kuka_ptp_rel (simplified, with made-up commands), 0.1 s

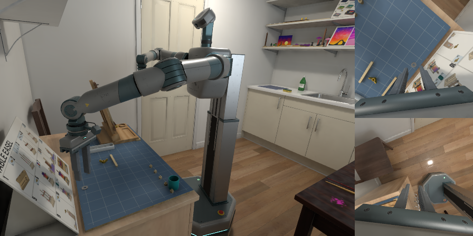R joints 118 76 -122 138 90 -82 -15, 393 -378 1015, 0 0 -100, -97 26 0, 30. L joints 89 40 -116 57 105 -67 -18, 735 446 876, 0 0 -100, 52 85 0, 40. Torso joints 763. Base. Camera 611 1163 1324, -31 -90 -31, -95 31 5

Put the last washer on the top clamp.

L: PTP_REL {A1 -0.43, A2 -0.20, A3 0.06, A4 -0.39, A5 0.00, A6 0.26, A7 -0.15}
